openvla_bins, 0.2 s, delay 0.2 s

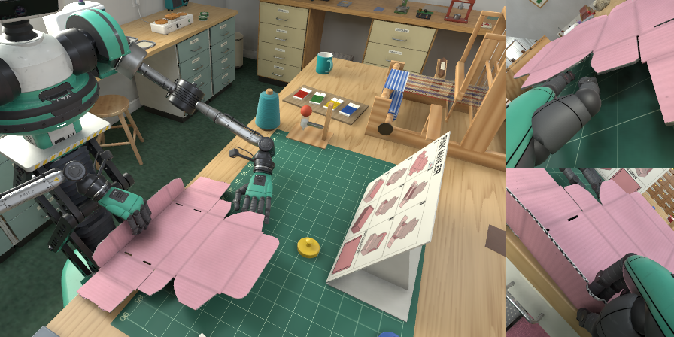R -312 153 919, 9 78 62, 98 4 -20, 0, tips 17 42 122, 21 57 125, 5 52 124, -12 49 121, -27 53 109. L -6 149 1004, -10 94 32, 17 -31 94, 45, tips 52 -88 74, 27 -143 97, 4 -153 102, -17 -145 97, -40 -122 87. Base. Camera 1615, 3 -77 -64

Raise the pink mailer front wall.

128 128 128 128 129 131 0 128 128 128 128 128 128 128 128 128 128 128 128 128 128 128 126 131 126 115 126 129 123 128 128 128 128 128 128 128 128 128 128 128 128 128 128 128 128 128 128
